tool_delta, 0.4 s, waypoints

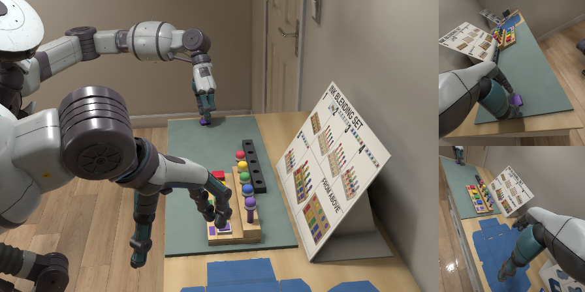R -76 472 596, 0 100 0, 74 0 68, 119, tips 21 -14 152, 30 130 154, 6 130 155. L -71 716 1564, 1 100 -3, -34 3 94, 21, tips 21 -29 153, 22 -87 154, 8 -54 93. Base. Camera 763, -1 48 88, 100 3 0

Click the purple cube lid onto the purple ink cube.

R500500500t500500500i500500500 L499500508500500496499t499500500i500500500m500500500 B500500500
